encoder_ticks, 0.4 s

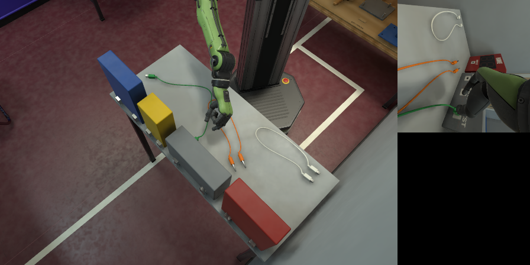R joints -15 36 95 -32 -14, 449 -441 89, 28 -63 -72, 91 40 -1, 16, tips 15 25 124, 15 69 126, 6 43 74, -10 40 66. Torso joints 848. Camera 928 -558 1029, -43 6 -90, 20 98 -3
1882,2453,3132,1683,1885,16,15,25,124,15,69,126,6,43,74,-10,40,66,848

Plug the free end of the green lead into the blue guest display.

1882,2453,3132,1682,1884,16,15,26,124,15,68,126,6,43,74,-10,40,66,848
